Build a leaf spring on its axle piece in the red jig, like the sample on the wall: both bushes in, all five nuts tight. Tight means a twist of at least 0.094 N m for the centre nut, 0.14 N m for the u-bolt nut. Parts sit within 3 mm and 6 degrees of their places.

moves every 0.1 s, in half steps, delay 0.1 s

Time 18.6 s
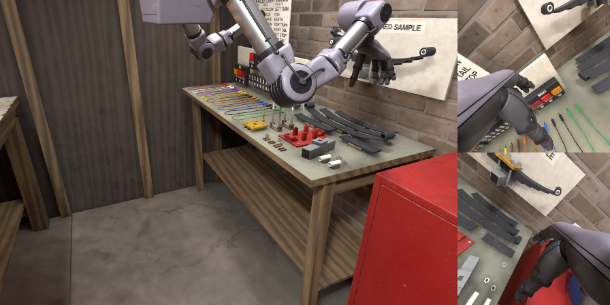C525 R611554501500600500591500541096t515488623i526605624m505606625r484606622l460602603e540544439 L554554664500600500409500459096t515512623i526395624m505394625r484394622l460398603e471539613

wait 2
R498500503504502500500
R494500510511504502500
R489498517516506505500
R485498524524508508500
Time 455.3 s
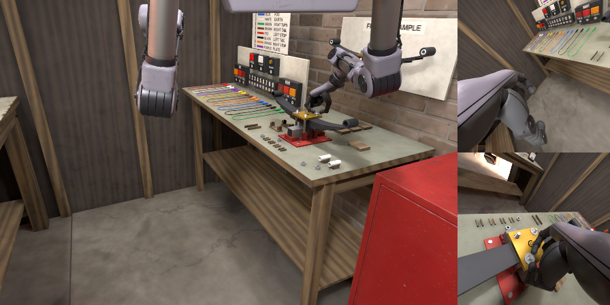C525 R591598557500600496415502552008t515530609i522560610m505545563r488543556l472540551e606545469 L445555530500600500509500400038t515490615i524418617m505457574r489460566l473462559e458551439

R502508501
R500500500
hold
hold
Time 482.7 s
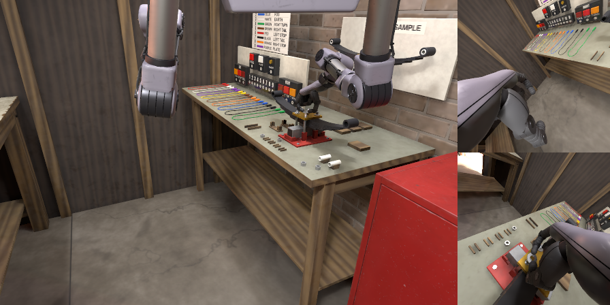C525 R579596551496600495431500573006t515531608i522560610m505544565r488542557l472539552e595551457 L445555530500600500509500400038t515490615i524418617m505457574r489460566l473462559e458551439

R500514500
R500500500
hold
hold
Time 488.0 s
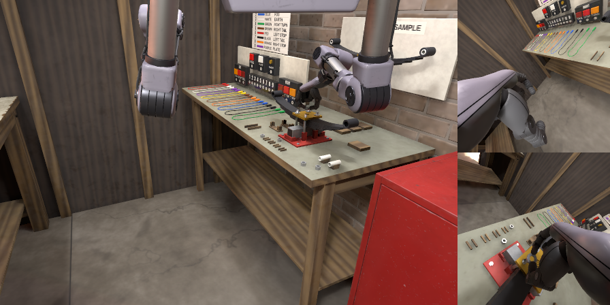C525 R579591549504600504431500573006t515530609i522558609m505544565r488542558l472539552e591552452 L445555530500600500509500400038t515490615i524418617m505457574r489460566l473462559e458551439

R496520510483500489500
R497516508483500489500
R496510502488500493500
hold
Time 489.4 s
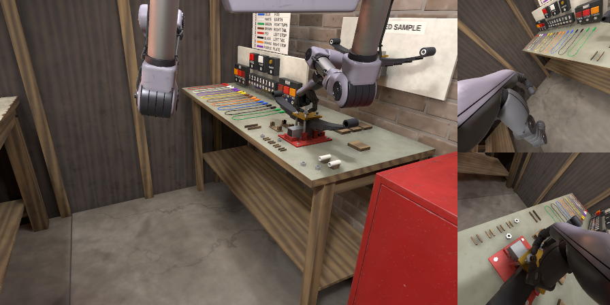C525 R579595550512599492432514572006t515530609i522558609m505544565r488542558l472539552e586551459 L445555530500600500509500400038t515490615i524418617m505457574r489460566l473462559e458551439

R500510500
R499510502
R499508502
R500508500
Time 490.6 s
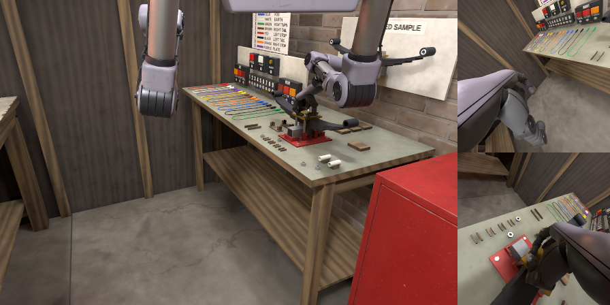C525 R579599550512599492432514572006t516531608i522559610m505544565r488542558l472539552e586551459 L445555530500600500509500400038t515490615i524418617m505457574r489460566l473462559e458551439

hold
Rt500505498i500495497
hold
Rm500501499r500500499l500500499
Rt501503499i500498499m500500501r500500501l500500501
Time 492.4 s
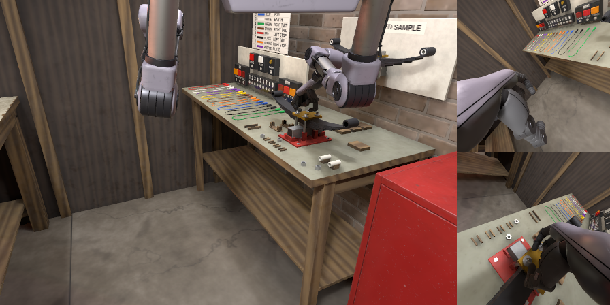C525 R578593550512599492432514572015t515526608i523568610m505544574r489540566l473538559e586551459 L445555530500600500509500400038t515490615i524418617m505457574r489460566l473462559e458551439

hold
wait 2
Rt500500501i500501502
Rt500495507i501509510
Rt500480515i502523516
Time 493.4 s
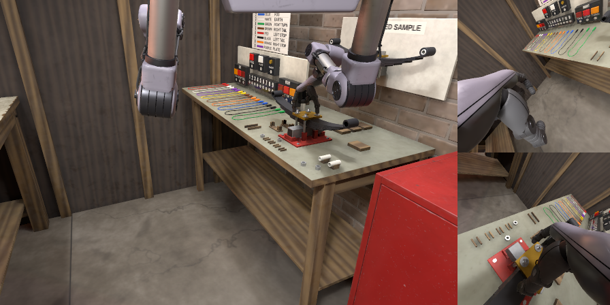C525 R579591550512599492432514572062t515495624i525600625m505544574r489540566l473538559e586551460 L445555530500600500509500400038t515490615i524418617m505457574r489460566l473462559e458551439

Rt500495499
hold
hold
R501482498
R501464498
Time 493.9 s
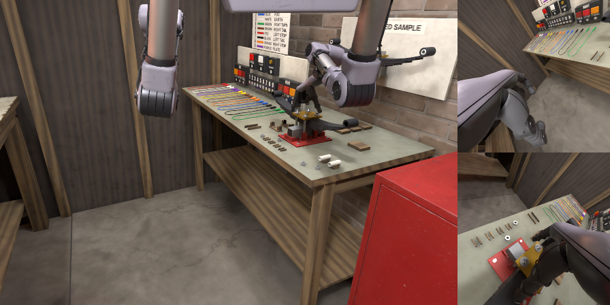C525 R579590550512599492432514572072t515487623i526605625m505544574r489540566l473538559e586551460 L445555530500600500509500400038t515490615i524418617m505457574r489460566l473462559e458551439

R503458499
R503466499
R503482499
hold
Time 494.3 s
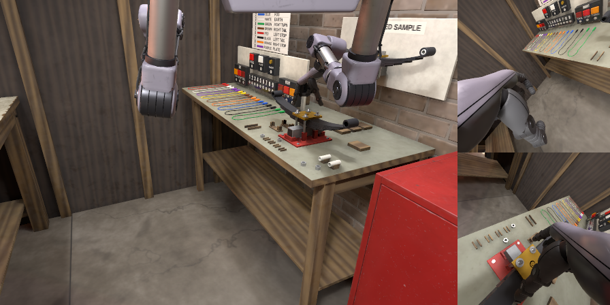C525 R579583550512599492432514572072t515487623i526605625m505544574r489540566l473538559e586550461 L445555530500600500509500400038t515490615i524418617m505457574r489460566l473462559e458551439

hold
R500500500
B502506499
B506517497
B510530494
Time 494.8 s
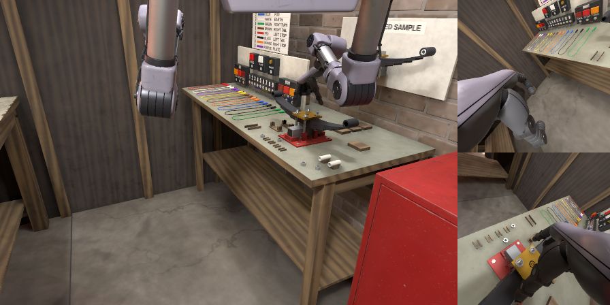C525 R577583550512599492432514572072t515487623i526605625m505544574r489540566l473538559e584550461 L443555531500600500508500400038t515490615i524418617m505457574r489460566l473462559e455551440

B514541492
B517550491
B519557490
B521563488
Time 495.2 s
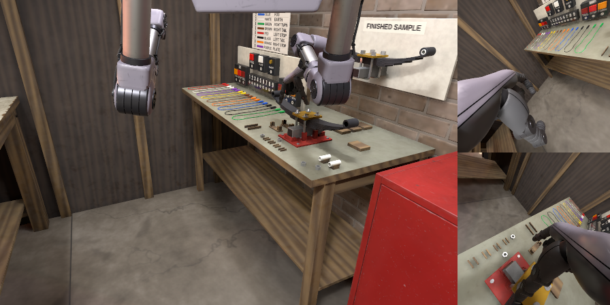C525 R560583554511599492434514574072t515487623i526605625m505544574r489540566l473538559e565550465 L426555538500600500506500400038t515490615i524418617m505457574r489460566l473462559e436551447

B521565488
B521564488
B520560489
B518553490
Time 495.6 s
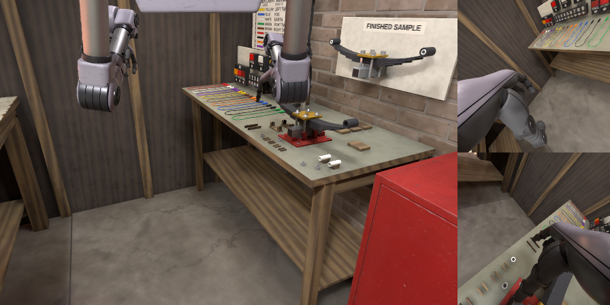C525 R540583559511599491436514576072t515487623i526605625m505544574r489540566l473538559e545550469 L405555547500600500503500400038t515490615i524418617m505457574r489460566l473462559e415551454

B515543492
B512534493
B507522496
B503510498
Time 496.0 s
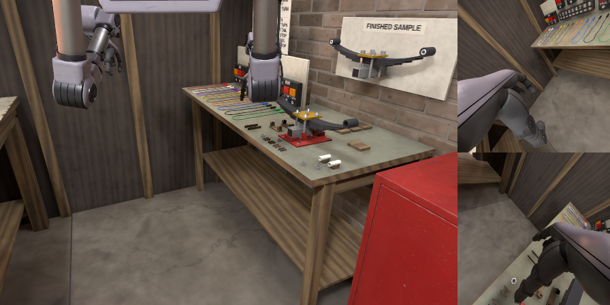C525 R525583563511599491438514577072t515487623i526605625m505544574r489540566l473538559e526550473 L390555554500600500500500400038t515490615i524418617m505457574r489460566l473462559e396551462

hold
hold
hold
hold
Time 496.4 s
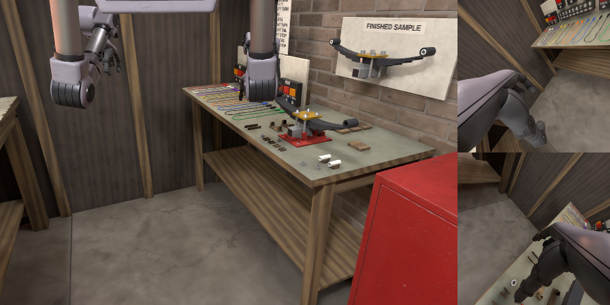C525 R524583563511599491438514577072t515487623i526605625m505544574r489540566l473538559e524550474 L389555554500600500500500400038t515490615i524418617m505457574r489460566l473462559e394551463

hold
R513512494503498499500t500503501i500499500
R525524490504496500500t500506502i499495501
R536530485506494502500t500506502
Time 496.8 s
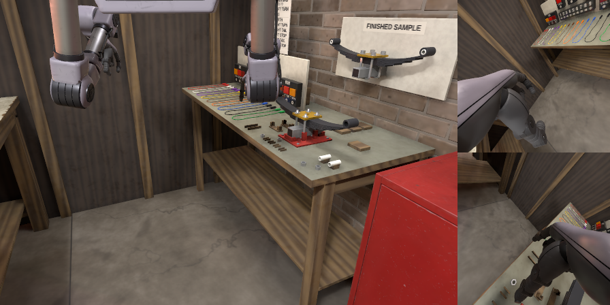C525 R526585563511599492438513577070t515489623i526604625m505544574r489540566l473538559e525551473 L389555555500600500500500400038t515490615i524418617m505457574r489460566l473462559e394551463

R535530486508494503500t500506501i499494501
R536532485509494501500t500507500i499495500
R536534485507494500500t500509500i499494500
R537534486506494502500t500510500i499493500
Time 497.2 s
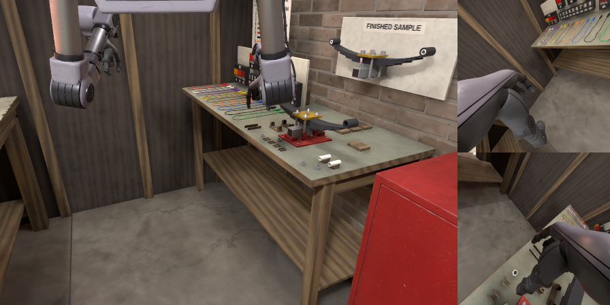C525 R534592559511599498434509574055t515499625i525595626m505544574r489540566l473538559e537550465 L389555554500600500500500400038t515490615i524418617m505457574r489460566l473462559e394551463

R537534486508494503500t500509500i499491500
R536532485508494503500t500509500i499490500
R534532484507494500500t500500499i500499500
R536532485507494500500t500505500i500495500m500500498r500500498l500500498
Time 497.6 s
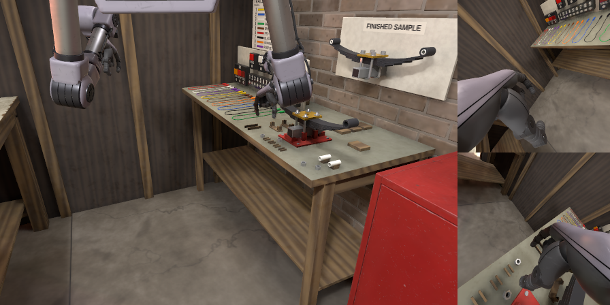C525 R541599556510599504430504572041t515509625i524585626m505544574r489540566l473538559e546549459 L389555554500600500500500400038t515490615i524418617m505457574r489460566l473462559e394551463

R537534483507494500500t500499500i500498500m500499500r500500501l500500501
R537536483508492503500t500504500i499494500m500500501r500500501l500500501
R536536485508492503500t500505500i499493500m500500501r500500501l500500501
R536536487509494501500t500509500i499490500
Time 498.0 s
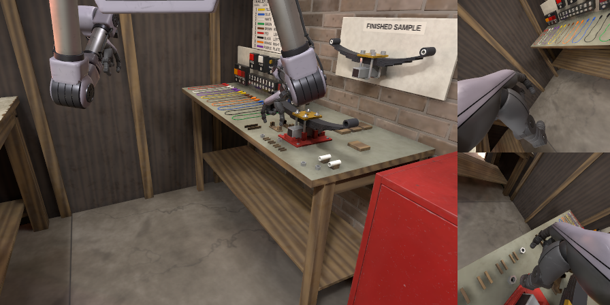C525 R549606553508599509427500568036t515511625i524581626m505543574r489540566l473538560e554546455 L389555554500600500500500400038t515490615i524418617m505457574r489460566l473462559e394551463

R534540488507496500500t500509500i499489500
R524544492504496500500t500509500i499489500
R513542494t500508500i500494500
R506526499t500499499i500497499
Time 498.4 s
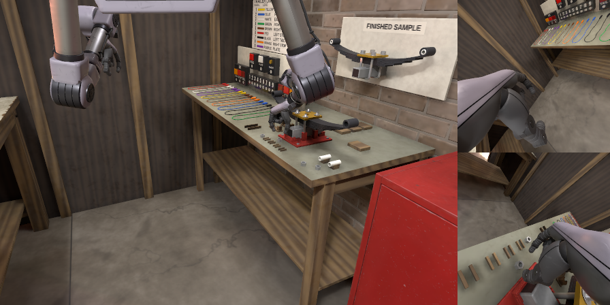C525 R554614552508599513425497566021t515521625i522569626m505544574r489540566l473538560e556545455 L389555554500600500500500400038t515490615i524418617m505457574r489460566l473462559e394551463

Rt500505499i499492498m500500498r500500499l500500499
Rt500501500i500499500m500500501r500499500l500499500
R503500499t500504500m500500501r500500501l500500501
R501502498t500499500i500502500m500500501r500500501l500500501
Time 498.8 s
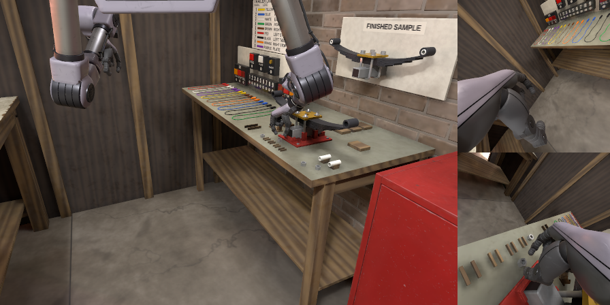C525 R554616552508599513425497566015t515524624i522564625m505543574r489540566l473537559e556545456 L389555554500600500500500400038t515490615i524418617m505457574r489460566l473462559e394551463

Rt500504499i500496499m500500499r500500499l500501499
Rt500501500i500501500m500500499r500500499l500500499
Ri500500501
Rt500505499i500496499m500500499r500500499l500500499
Rt500508499i499492498m500500497r500500497l500500497
R500500500500502500500t500500501i500502500m500500501r500500501l500500501
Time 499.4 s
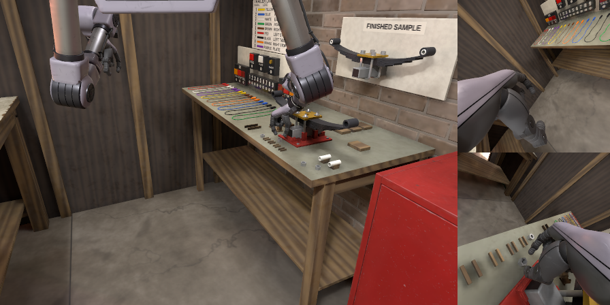C525 R554616551508599513425497566010t515528624i522562625m505544573r489540565l473538559e556545456 L389555554500600500500500400038t515490615i524418617m505457574r489460566l473462559e394551463

R500502500502518501500t500497501
R498506499502538501500
R497510498500548500500
R497514501500548500500
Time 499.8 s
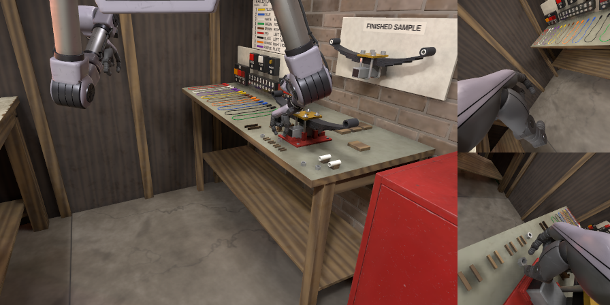C525 R555617551509599513434497575012t515527624i522565625m505543574r489540566l473537560e554546453 L389555554500600500500500400038t515490615i524418617m505457574r489460566l473462559e394551463

R500518504501530498500
R501522503501512498500
R502516501
R500506500
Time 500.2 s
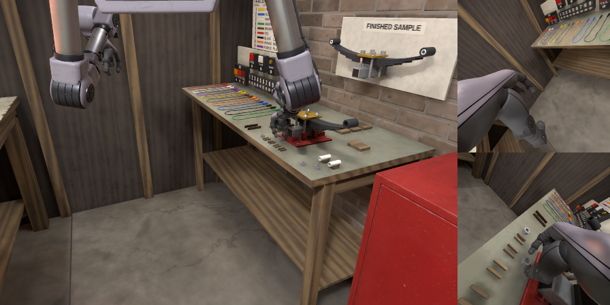C525 R555621552512599510453497588013t515527624i522566625m505544575r489540566l473537560e547548452 L389555554500600500500500400038t515490615i524418617m505457574r489460566l473462559e394551463

hold
hold
R500502500
R500506500
R500508500
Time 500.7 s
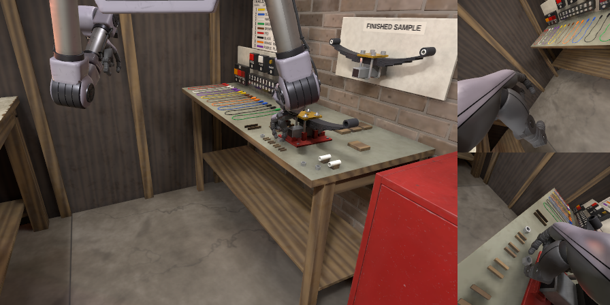C525 R555621552512599510452497588013t515527624i522566625m505544575r489540566l473537560e547548452 L389555554500600500500500400038t515490615i524418617m505457574r489460566l473462559e394551463

R500508500
R500500500
hold
hold
hold
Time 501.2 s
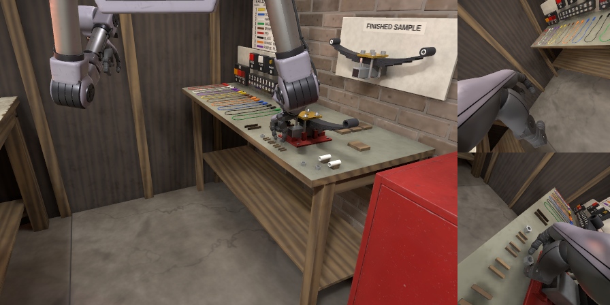C525 R554622552512599510452497588013t515527624i522566625m505544575r489540566l473537560e546548452 L389555554500600500500500400038t515490615i524418617m505457574r489460566l473462559e394551463

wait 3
Rt500504500i500497500
Rt500505500i500495500
hold
Rt500504500i500495500
Rt500504500i500495500
Rt499500500i500499500
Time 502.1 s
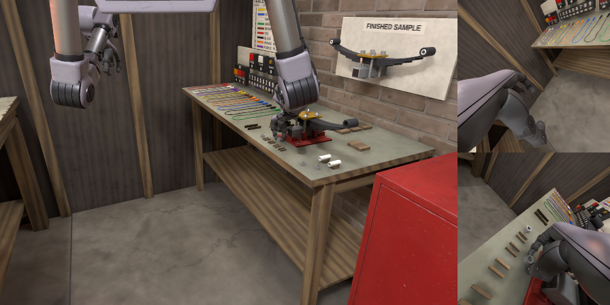C525 R554622552512599510452497588006t515531624i522561626m505544575r489540566l473537560e546548452 L389555555500600500500500400038t515490615i524418617m505457574r489460566l473462559e394551463

Rt501505498i500494497m500500499r500500499l500500499
R503502499t501511496i499489495m500500497r500500497l500500497
Rt502514496i499487495
Rm500500497r500500497
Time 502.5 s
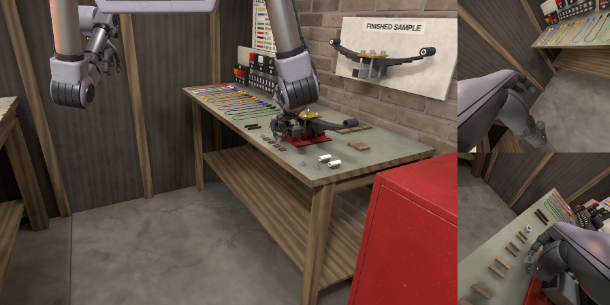C525 R555622551512599510452497588004t514533624i522559625m505544573r489540564l473537558e547548452 L389555554500600500500500400038t515490615i524418617m505457574r489460566l473462559e394551463

R498482499m500500497r500500497l500500498
R498456499t504512496m500500497l500500498
R501422498m500500497r500500497l500500498
R506392499m500500497r500500497l500500498
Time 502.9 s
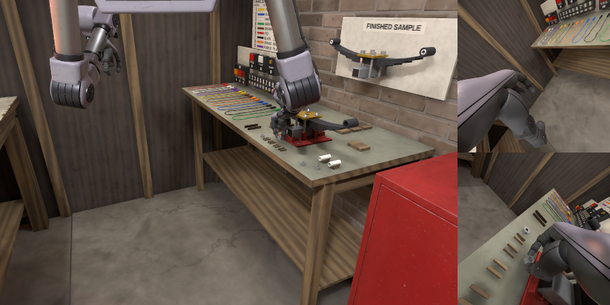C525 R554616551512599510452497588003t514533624i522559625m505544569r489540561l473537555e549547449 L389555554500600500500500400038t515490615i524418617m505457574r489460566l473462559e394551463

R509376501500496500500
R512374507500488500500m500500497r500501497l500501498
R521398516499470502500
R534430524499446502500m500500497l500501498
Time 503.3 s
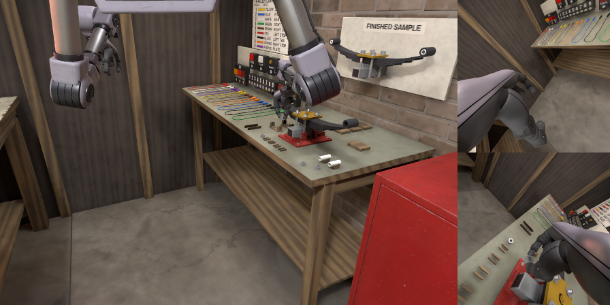C525 R556592552512599512447496585003t514533624i522559625m505544566r488541558l473538553e565540448 L389555554500600500500500400038t515490615i524418617m505457574r489460566l473462559e394551463

R544464528497432501500m500501498r500501499
R547484530499426502500
R549494531499424502500m500501499r500502499l500501499
R552498530500424500500
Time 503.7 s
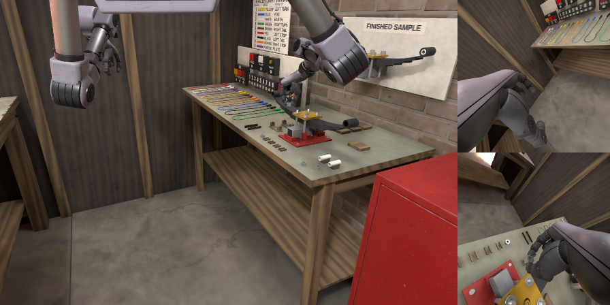C525 R565585558506599515414497552004t514533624i522559625m505545563r488542556l473539552e577531463 L389555555500600500500500400038t515490615i524418617m505457574r489460566l473462559e394551463

R542504527501436503500
R526516519501456503500
R514520509499476502500
R504514505498490499500
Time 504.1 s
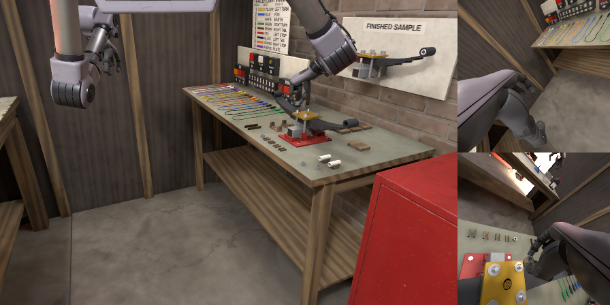C525 R572587562499599516401496514004t514533624i522559625m505545563r488543556l472540551e574530479 L389555554500600500500500400038t515490615i524418617m505457574r489460566l473462559e394551463

hold
R502500501
R502498501500500500500
hold
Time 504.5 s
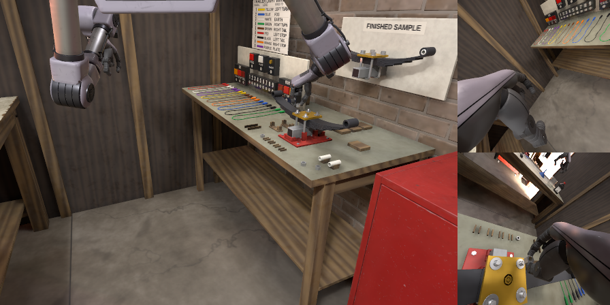C525 R573588562499599516401497512004t514533624i522559625m505545563r488543556l472540551e573530480 L389555554500600500500500400038t515490615i524418617m505457574r489460566l473462559e394551463

hold
hold
R500504500
R499508502497500501500
R499510502
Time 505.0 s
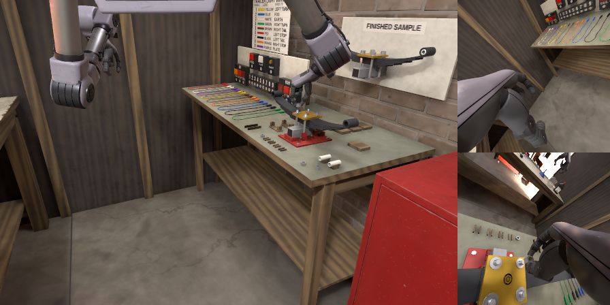C525 R573588563499599516401497512004t514533624i522559625m505545563r488543556l472540551e573530481 L389555554500600500500500400038t515490615i524418617m505457574r489460566l473462559e394551463

R501510503496500500500
R502512501
R500512500
R498512499
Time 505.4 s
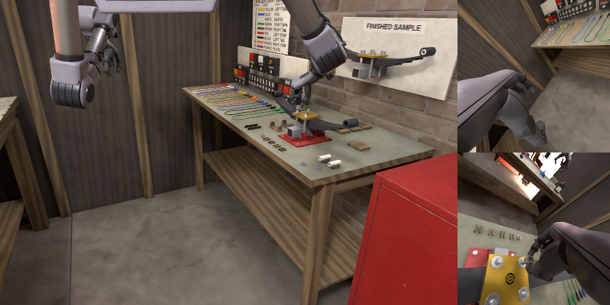C525 R573591563499599513401497512004t514533624i522559625m505545563r488543556l472540551e571531483 L389555555500600500500500400038t515490615i524418617m505457574r489460566l473462559e394551463

R498512499
R499512502t505512496l500501500
R500510500
R500506500
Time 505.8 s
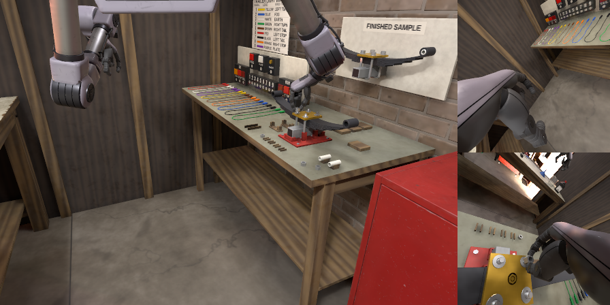C525 R572593563499599513401497512004t515533624i522559625m505545563r488543556l472540551e570531483 L389555554500600500500500400038t515490615i524418617m505457574r489460566l473462559e394551463

hold
R500500500
hold
hold
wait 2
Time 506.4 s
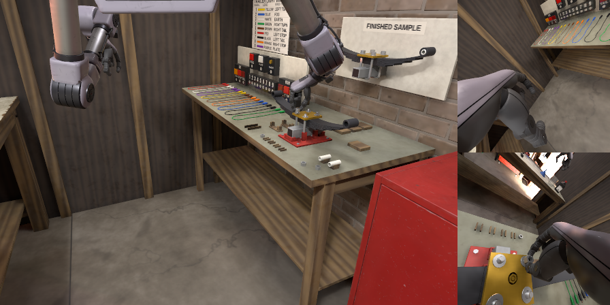C525 R573593563499599513401497512004t516533624i522559625m505545563r488543556l472540551e570531483 L389555554500600500500500400038t515490615i524418617m505457574r489460566l473462559e394551463

hold
R501502498500550500500
R504502498498600499500
R500502493500620500500t502512496
R498502499502616501500
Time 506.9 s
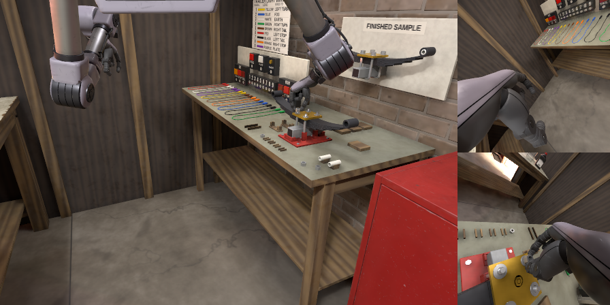C525 R573593563507599510422499562004t516534623i522560625m505545563r488543556l472540551e573533467 L389555554500600500500500400038t515490615i524418617m505457574r489460566l473462559e394551463

R497502498503614499500
R497500498503614499500
R496502500503616499500
R499502502501622498500
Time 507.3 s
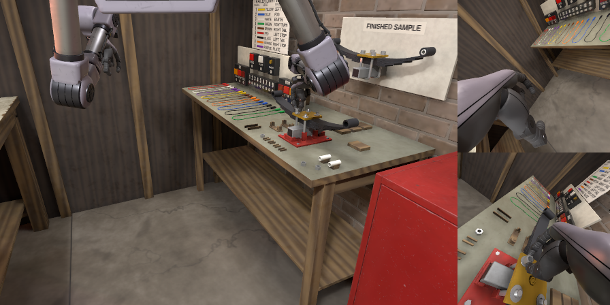C525 R573593562511599504481498598004t515533623i522559625m505545563r488543556l472540551e566540457 L389555554500600500500500400038t515490615i524418617m505457574r489460566l473462559e394551463

R498502503502626497500
R497502501500626496500
R497502501499628497500
R496502502499628497500
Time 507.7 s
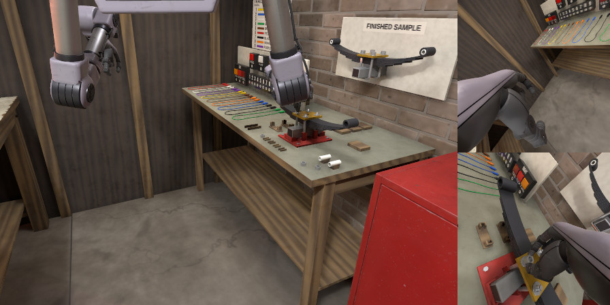C525 R574593562509599493573498569004t514533623i521559625m505545563r488543556l472540551e539550467 L389555554500600500500500400038t515490615i524418617m505457574r489460566l473462559e394551463

R496502502499626497500
R496502502499626497500t504512497
R496500502497596498500t502506499i499495498
R495498504497550498500t501500500i500501500
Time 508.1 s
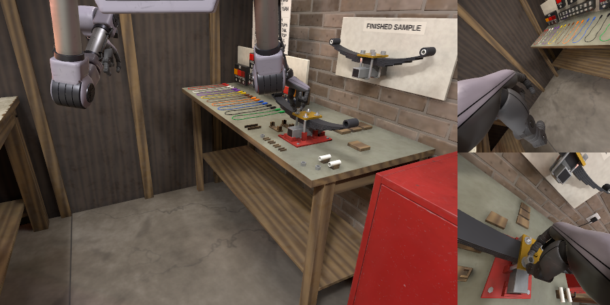C525 R573593562502599488600497494004t513533624i521559625m505545563r488543556l472540551e530545488 L389555555500600500500500400038t515490615i524418617m505457574r489460566l473462559e394551463

R496500502498484499500t501499500
R497502501500424500500
R499504497499386502500t500499500i500500499
R501500498500374500500t500498500i500501500
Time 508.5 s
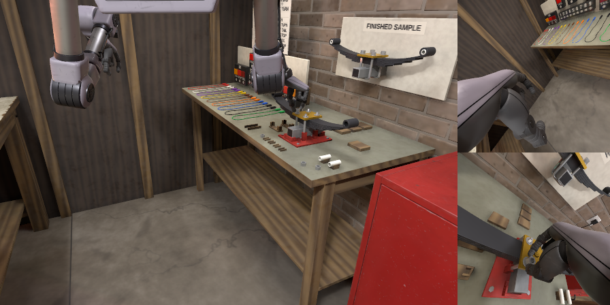C525 R573594562506599489594498534007t514531624i522561625m505545563r488543556l472540551e532549478 L389555554500600500500500400038t515490615i524418617m505457574r489460566l473462559e394551463

R503498499501374498500t500498500i500502500
R501498498502374501500
R501500498502372501500
R502498501502372501500i500502500m500499505r500498504l500498503
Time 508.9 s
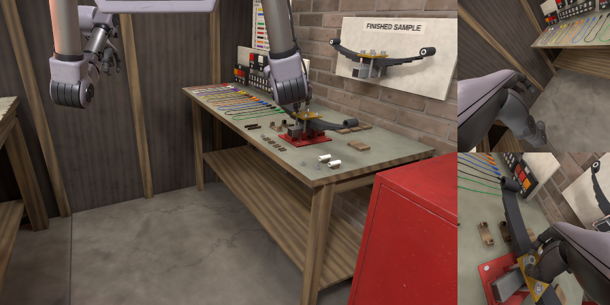C525 R573594562513599496544498590010t514529624i522563625m505545563r488543556l472540551e542549463 L389555554500600500500500400038t515490615i524418617m505457574r489460566l473462559e394551463

R500500500502376501500m500498507r500499505l501498505
R500498500501380503500t501499500i500502500m500498507r500499505l501498506
R500496500501382503500m500500505r500499505
R501496503500386504500i500501501m500501503r500499504l500500503
